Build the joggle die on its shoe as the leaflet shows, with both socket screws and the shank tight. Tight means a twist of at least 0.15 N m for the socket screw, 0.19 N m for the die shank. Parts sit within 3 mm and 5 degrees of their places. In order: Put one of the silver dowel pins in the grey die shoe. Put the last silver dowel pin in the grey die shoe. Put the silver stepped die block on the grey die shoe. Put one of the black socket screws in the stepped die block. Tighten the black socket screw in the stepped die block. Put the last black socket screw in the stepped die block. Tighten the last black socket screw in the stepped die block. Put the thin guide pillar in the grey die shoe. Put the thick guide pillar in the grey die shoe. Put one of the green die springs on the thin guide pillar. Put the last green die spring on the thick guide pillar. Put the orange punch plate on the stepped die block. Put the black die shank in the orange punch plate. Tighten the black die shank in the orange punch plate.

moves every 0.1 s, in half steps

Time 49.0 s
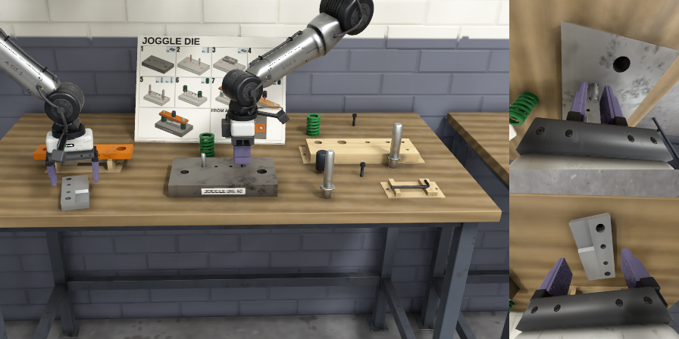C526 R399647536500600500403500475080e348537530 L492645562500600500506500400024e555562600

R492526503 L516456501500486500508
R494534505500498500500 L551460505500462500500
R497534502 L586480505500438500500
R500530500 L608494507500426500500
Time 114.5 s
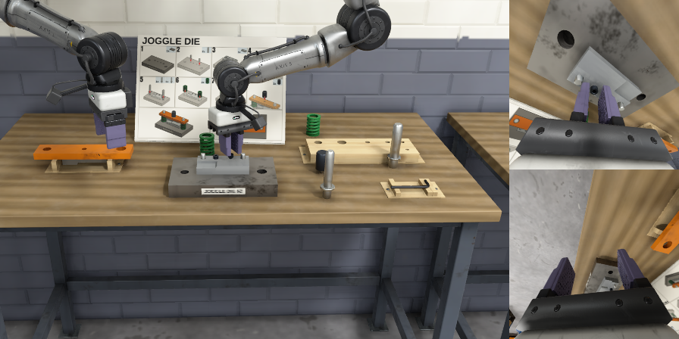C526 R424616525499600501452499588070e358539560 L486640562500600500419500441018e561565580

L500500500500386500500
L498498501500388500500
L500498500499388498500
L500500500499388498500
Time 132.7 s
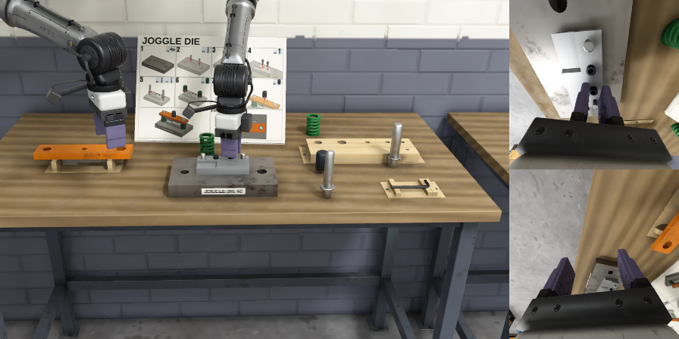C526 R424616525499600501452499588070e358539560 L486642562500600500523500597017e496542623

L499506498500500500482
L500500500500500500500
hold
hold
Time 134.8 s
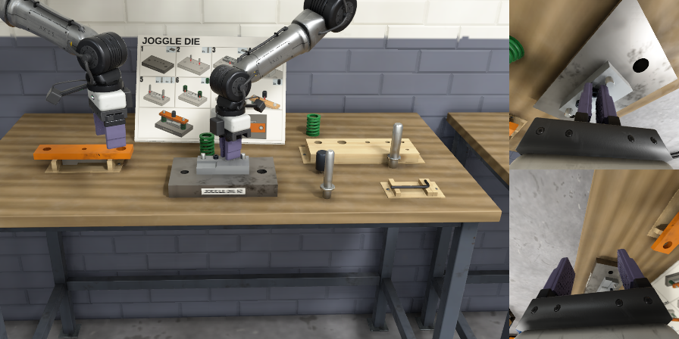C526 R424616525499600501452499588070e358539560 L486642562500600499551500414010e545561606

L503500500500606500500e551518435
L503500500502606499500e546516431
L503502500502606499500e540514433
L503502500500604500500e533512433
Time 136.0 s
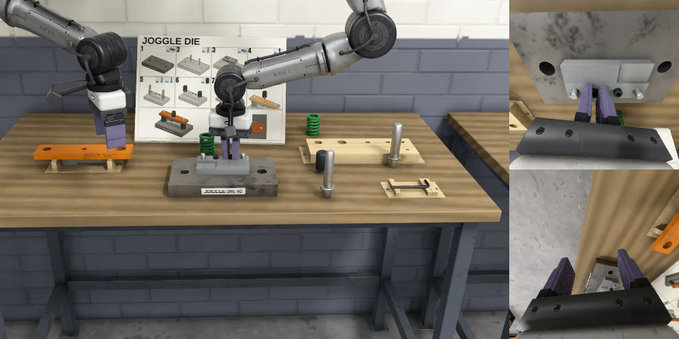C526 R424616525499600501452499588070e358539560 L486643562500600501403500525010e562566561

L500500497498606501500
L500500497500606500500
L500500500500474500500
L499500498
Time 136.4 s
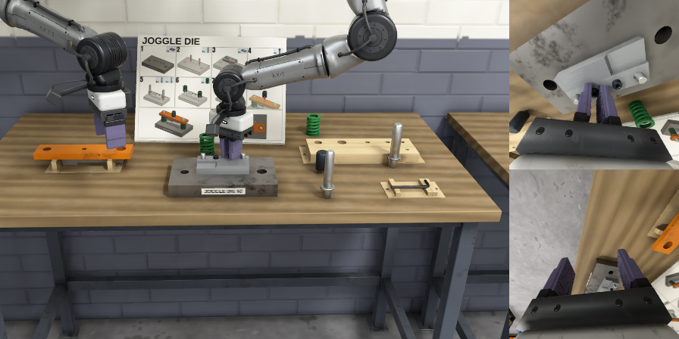C526 R424616525499600501452499588070e358539560 L486643562500600500410500544012e561566552

L500500500500464500500
hold
hold
L500500497500518500500
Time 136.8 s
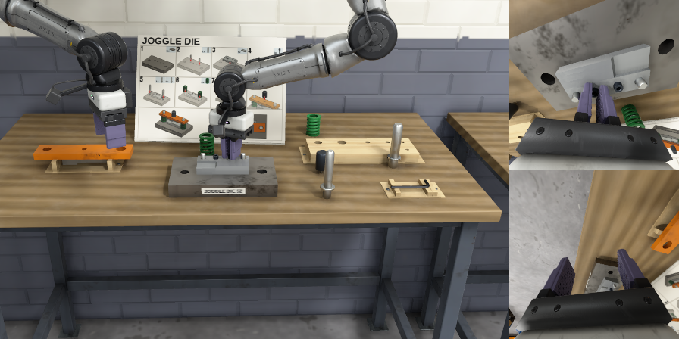C526 R424616525499600501452499588070e358539560 L486643562500600500410500543011e562566556

L500500497500536500500
L499500496500528500500
hold
hold
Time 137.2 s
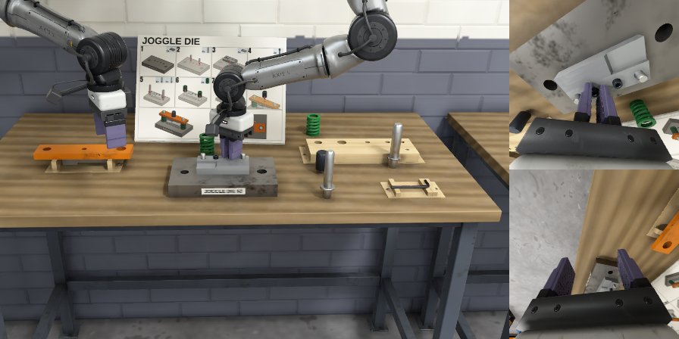C526 R424616525499600501452499588070e358539560 L486643562500600501417499556012e561565552

hold
L498500497498500501514
L498500497498500501504
hold
hold
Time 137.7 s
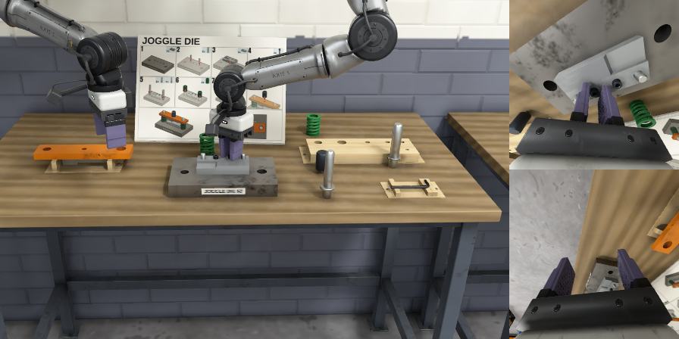C526 R424616525499600501452499588070e358539560 L486643562499600500417499556021e561565552

hold
hold
hold
hold
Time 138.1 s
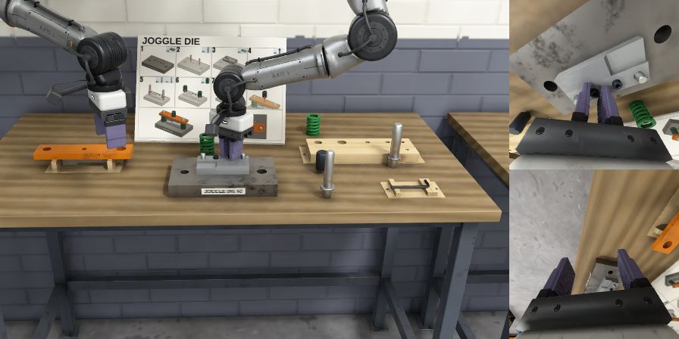C526 R424616525499600501452499588070e358539560 L486643562499600500417499556015e561565552

hold
L500500500500478500500
L500498500500458500484
L501500502500466500500
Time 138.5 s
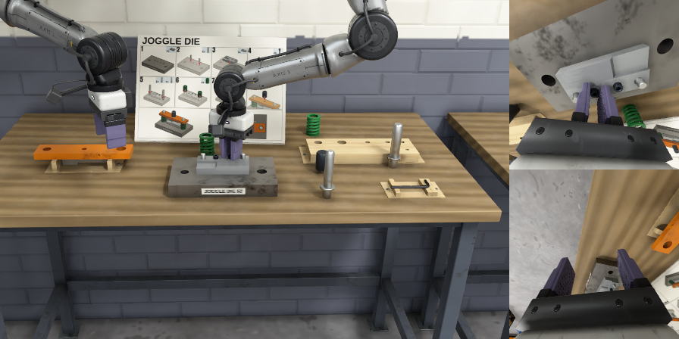C526 R424616525499600501452499588070e358539560 L486642562499600500408499540016e562566555

L500500500
hold
hold
hold
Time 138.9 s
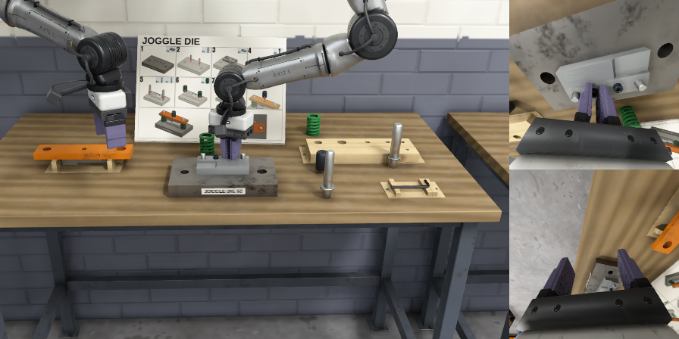C526 R424616525499600501452499588070e358539560 L486643562499600500407499538011e562566556

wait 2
L499500498500506500500
L499500498500514500500
L500498500500516500500
L500498500500516500500
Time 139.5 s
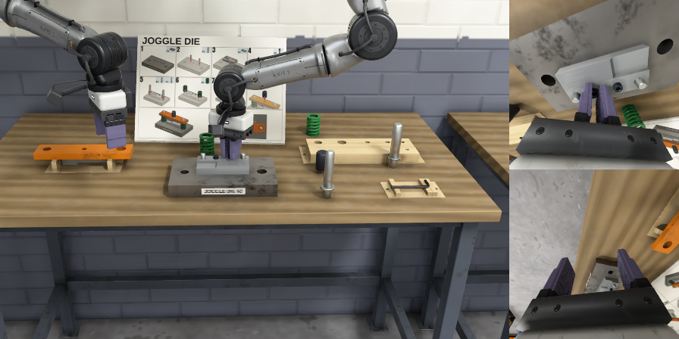C526 R424616525499600501452499588070e358539560 L486643562500600500410500544011e562566555

L500498500500512500500
L500498500500510500500
hold
L500500500500506500500
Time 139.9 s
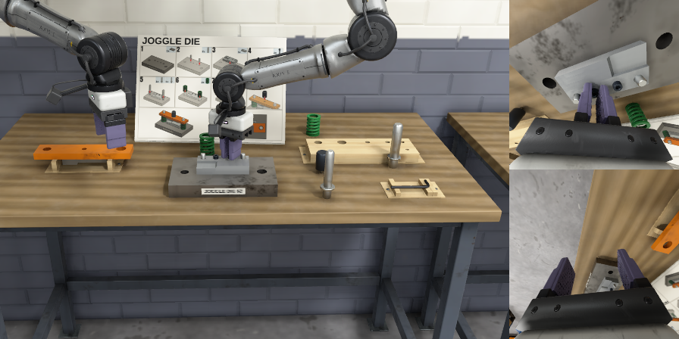C526 R424616525499600501452499588070e358539560 L486643562500600500413500550011e561566553

L500500500500506500500
L500500500500508500500
L500500500500512500500
L500500500501514502500
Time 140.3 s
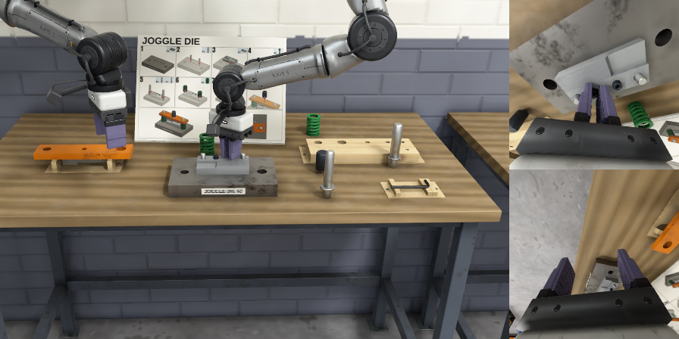C526 R424616525499600501452499588070e358539560 L486643562500600500416500554011e561566552

L500500500500516500500
L500500500500516500500
hold
hold
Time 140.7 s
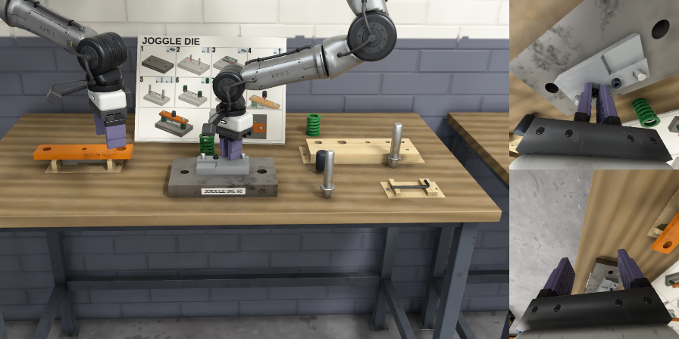C526 R424616525499600501452499588070e358539560 L486643562500600500421500562012e561565550

L499500498500508500500
L499500498500512500500
L500500500500514500500
L500500500498516501500
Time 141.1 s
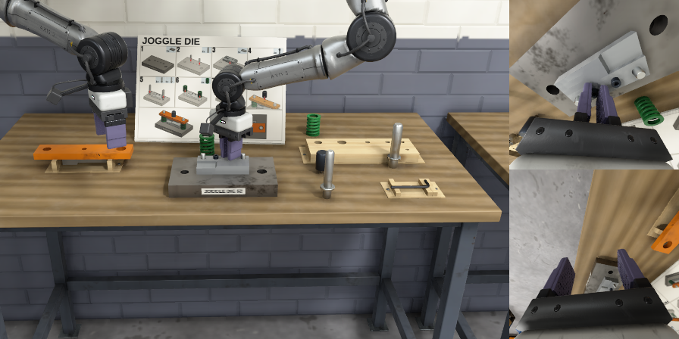C526 R424616525499600501452499588070e358539560 L486643562500600500426500567012e560565548

L500500500501516502500
L500502500500514500500
L500502500500510500500
hold
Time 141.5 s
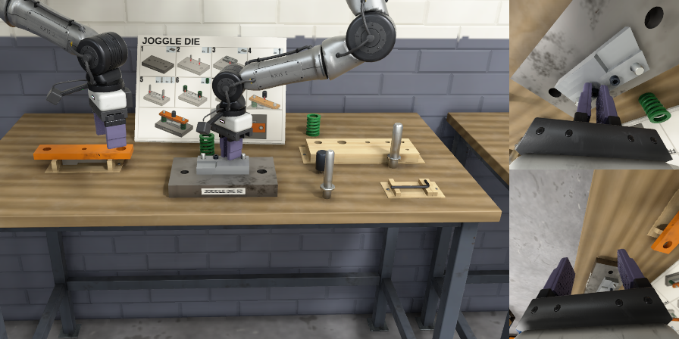C526 R424616525499600501452499588070e358539560 L486643562500600500432500573012e560565547

hold
L500502500500508500500
L499500498500512500500
L499500498500516500500
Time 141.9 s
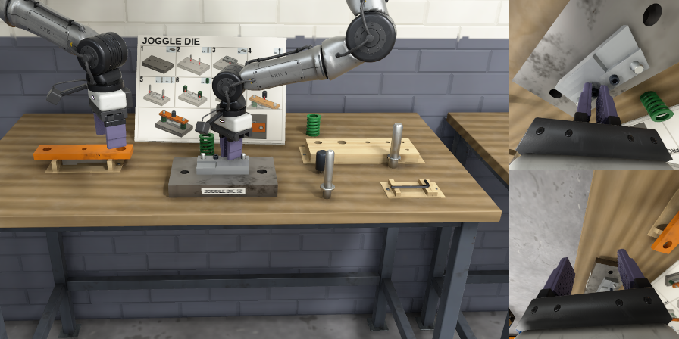C526 R424617525499600501452499588070e358539560 L486643562500600500434500575012e560565546

L499500498500518500500
L499500498501516502500e499498496
L499500498500514500500e502500503
hold
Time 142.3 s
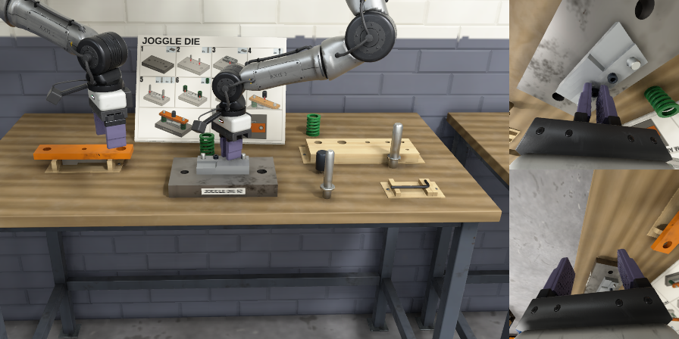C526 R424616525499600501452499588070e358539560 L486643562500600500443500582012e559565545

hold
hold
L500500500501506502500
L500502500501512502500
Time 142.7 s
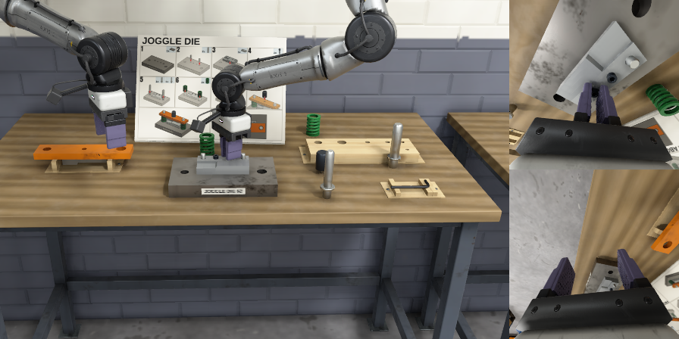C526 R424616525499600501452499588070e358539560 L486643562500600501447499585012e559565544

L500502500500516500500
L500502500500514500500
L500502500500514500500
L500502500500514500500
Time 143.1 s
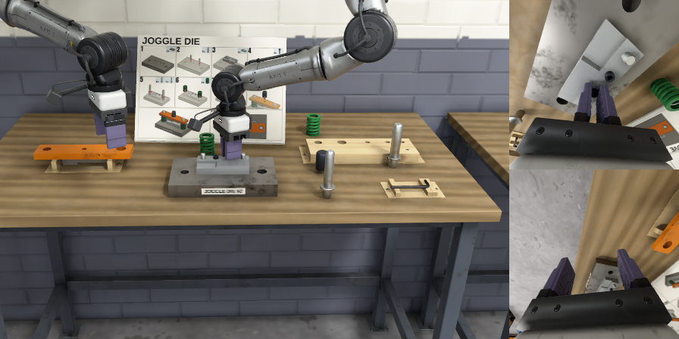C526 R424616525499600501452499588070e358539560 L486643562500600500456499590011e559564542

hold
hold
L500502500500500500514
L500502500500500500504
hold
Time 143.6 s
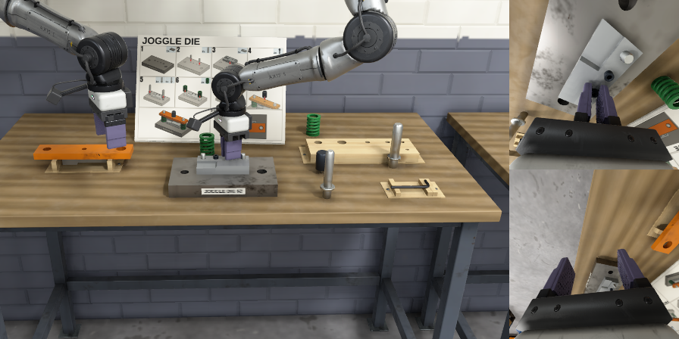C526 R424616525499600501452499588070e358539560 L486643562500600500458499591012e558564541

hold
hold
hold
hold
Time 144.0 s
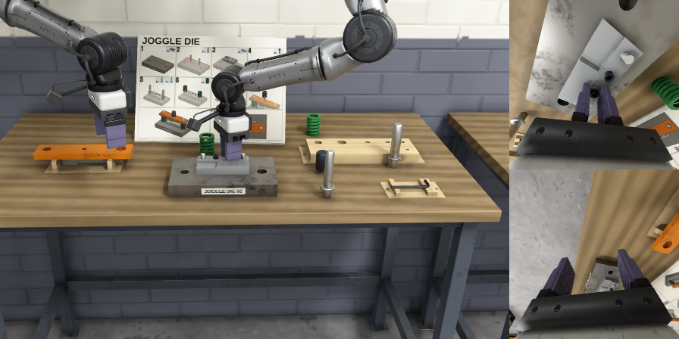C526 R424616525499600501452499588070e358539560 L486643562500600500458499591015e558564541

hold
hold
R478500491500498500500 L503474500
R454500482500494500500 L510450497500500500526
R432500476500490500500 L535444486
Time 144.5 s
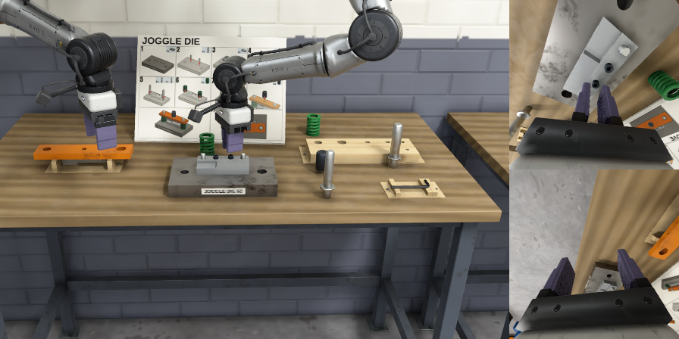C526 R418616523499600501449499586070e355536558 L488636561499600500458499591016e561563540

R425500476500490500500e442450456 L562452476
R437500479500492500500 L582464466
R456500485500494500500 L589476459
R478500494500496500500 L593482458
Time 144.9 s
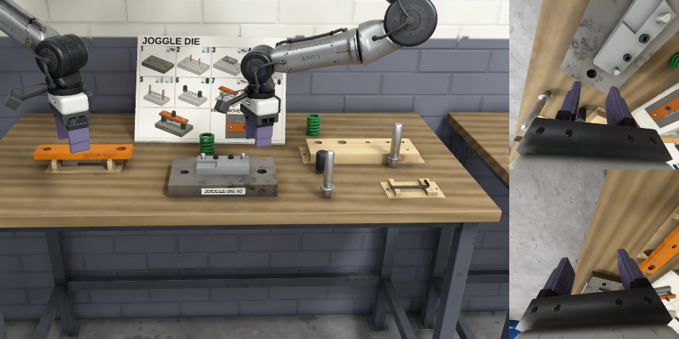C526 R406616519500600501445499583070e345528550 L505629554500600500458499591041e577555536

L593482458
L592482459
L591482457
L592484459
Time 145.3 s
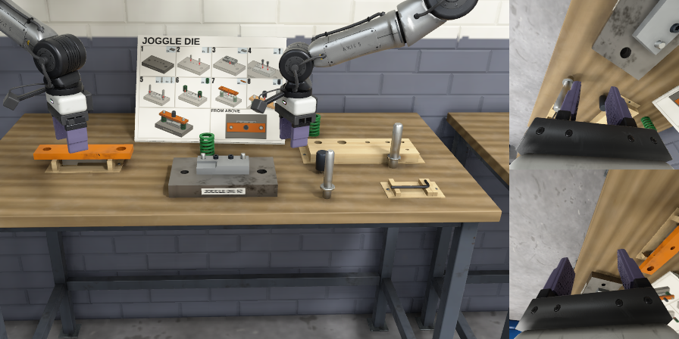C526 R406616519500600501444499583070e344527550 L524625545500600500458499591041e593541534

L591486462
L585494467
L571502472
L544514482
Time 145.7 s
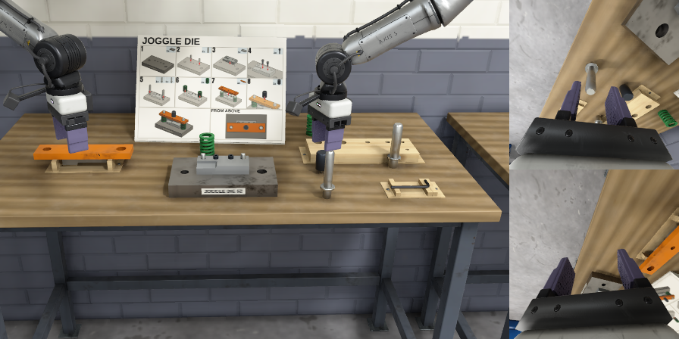C526 R406616519499600501444499583070e344527550 L541624538500600500458499591041e605528535

L518522494
L501518502
hold
hold
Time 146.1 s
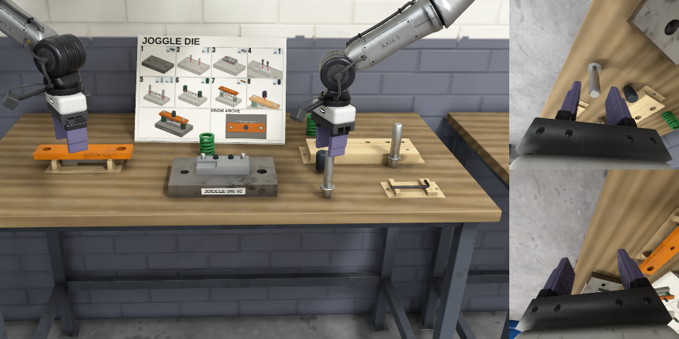C526 R406616519499600501444499583070e344527550 L542627538500600501458499591041e605529535

hold
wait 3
L501512502
L502522503
L501528504e492518509
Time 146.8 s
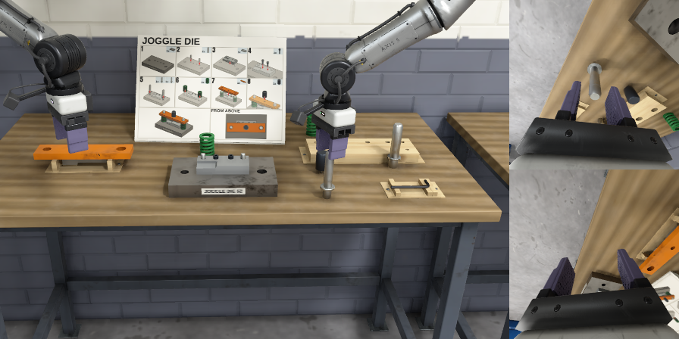C526 R406616519499600501444499583070e344527550 L542629538500600501458499591041e604530535

L500528503
L501526502
L500522500
hold
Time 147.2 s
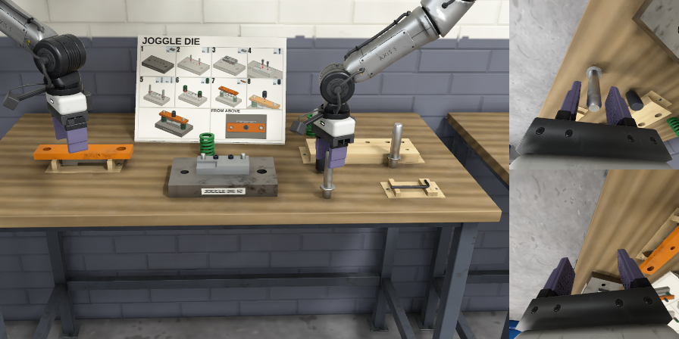C526 R406616519499600501444499583070e344527550 L542635539500600501458499591041e602533536

L500504500
hold
L500500500499500498460
L500500500500500500460
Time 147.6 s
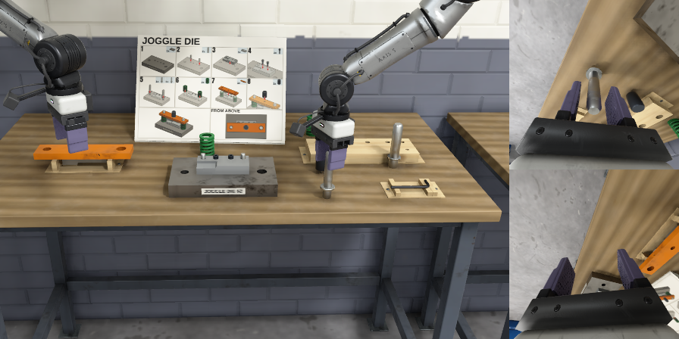C526 R406616519499600501444499583070e344527550 L542636539500600500458500591041e602533536

L500500500500500500460
hold
L498500501500500500468
hold
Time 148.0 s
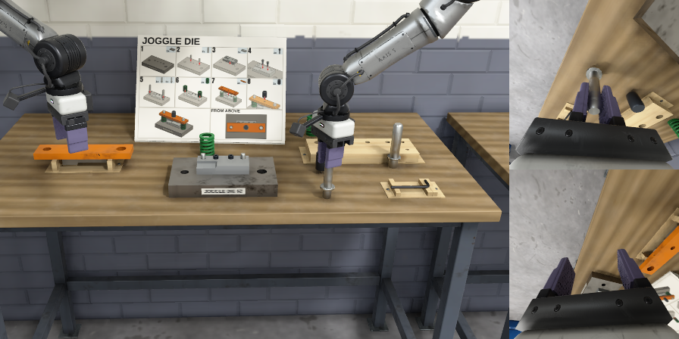C526 R406616519499600501444499583070e344527550 L542636539500600500458500591019e602533536

hold
hold
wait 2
L500474500
L496444501
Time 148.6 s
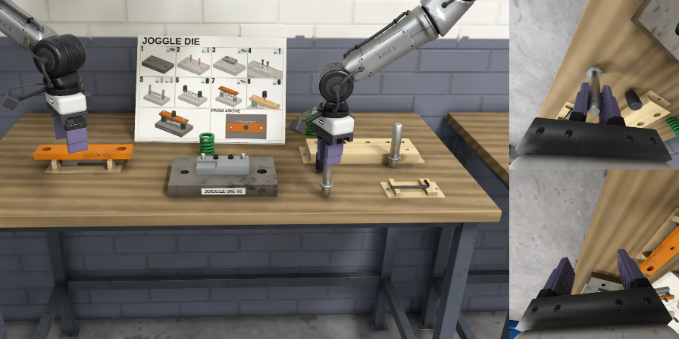C526 R406616519499600501444499583070e344527550 L542632539500600500458500591019e602533536

L482422503
L457418509
L425440516
L402470519
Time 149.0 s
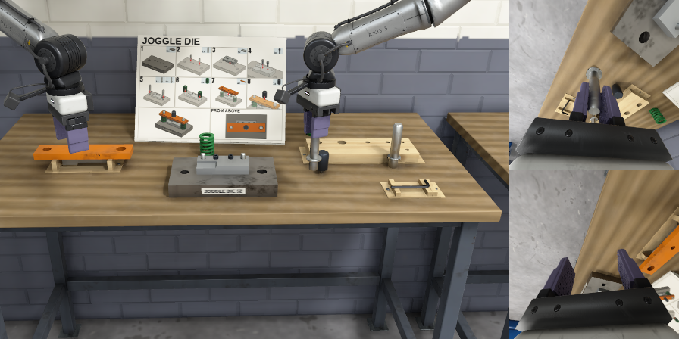C526 R406616519499600501444499583070e344527550 L531618541500600500458500591019e603530534

L390492520
L393500517
L393500517
L389496518e407564489
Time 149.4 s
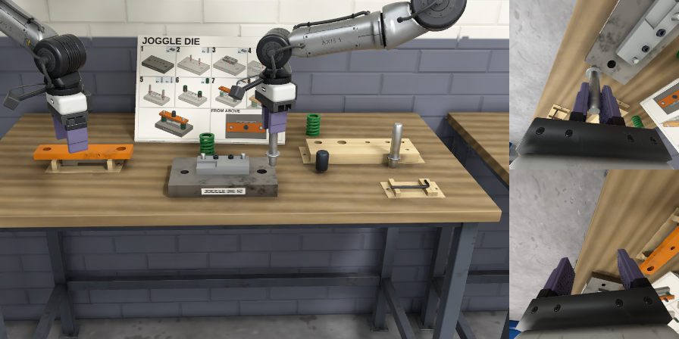C526 R406616519499600501444499583070e344527550 L508618545500600500458500591019e586545529

L386494518
L389496518
L393494517
L392492518
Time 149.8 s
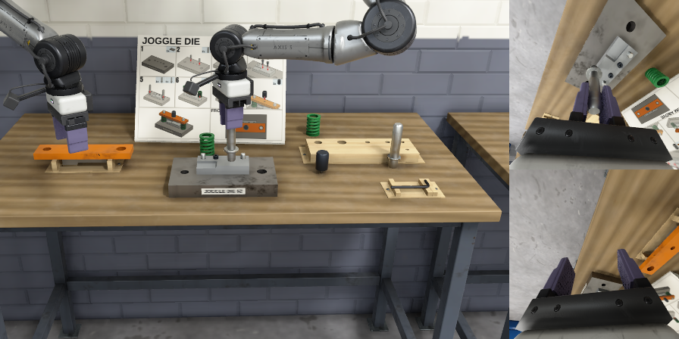C526 R406616519499600501444499583070e344527550 L484617549500600500458500591019e564557528

L389492518
L390496520
L405510516e408526521
L427524512
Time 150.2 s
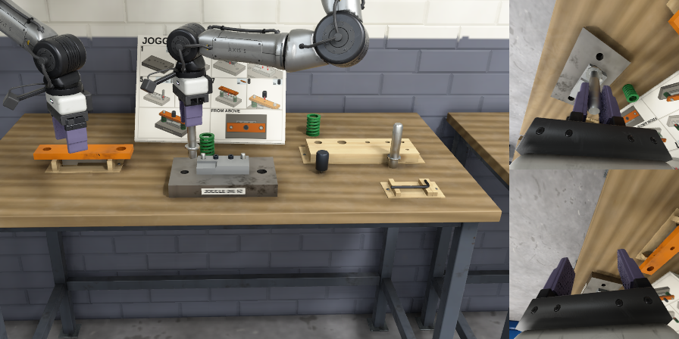C526 R406616519499600501444499583070e344527550 L462618553500600500458500591019e542564530

L460532507
L487532502
L501520502
hold
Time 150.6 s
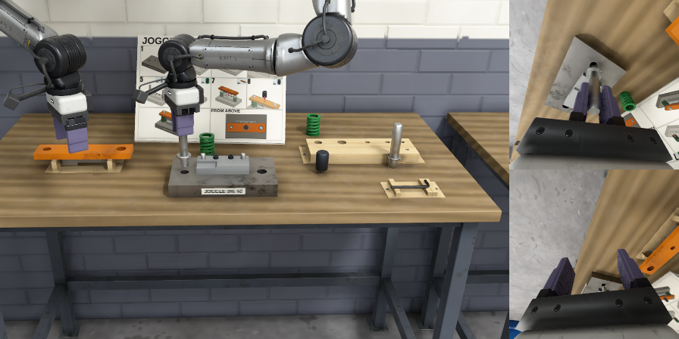C526 R406616519499600501444499583070e344527550 L459624554500600500458500591019e537565532

hold
hold
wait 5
L500502500
L502508499
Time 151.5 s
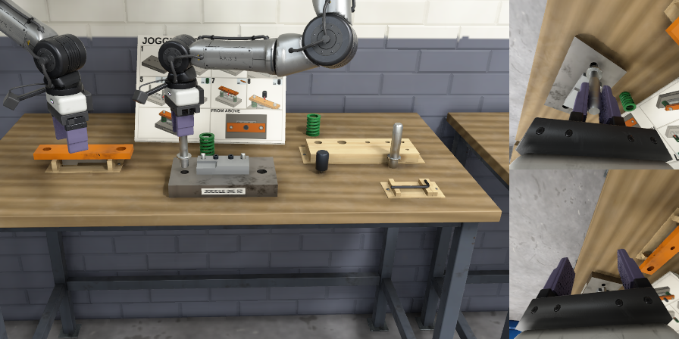C526 R406616519499600501444499583070e344527550 L459624554500600500458500591019e537565532

L502510499
L502512499
L502512499
L500510497
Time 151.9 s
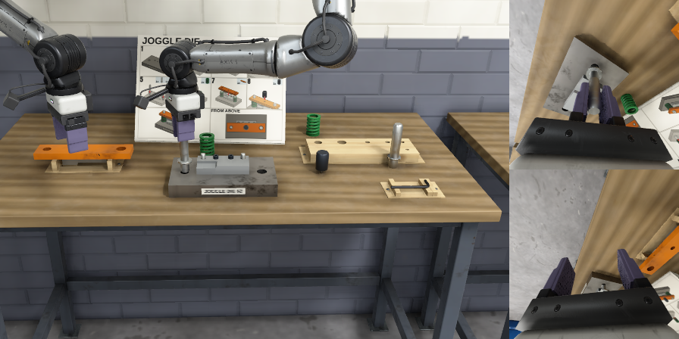C526 R406616519499600501444499583070e344527550 L459627553500600500458500591019e537565533

L500508497
L499508498
L502508499
L503510498
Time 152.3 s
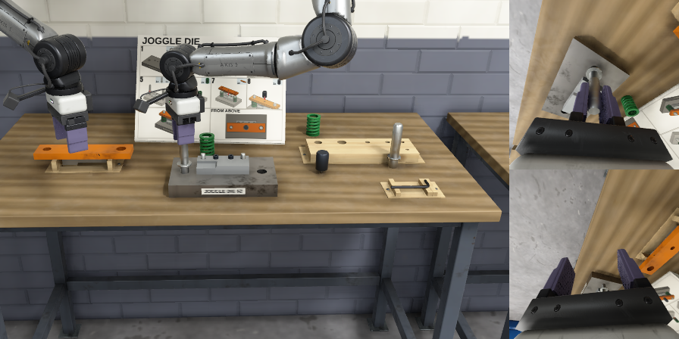C526 R406616519499600501444499583070e344527550 L459629553499600501458499591019e537565533

L502510499
L502510499
L502510499
L502510499
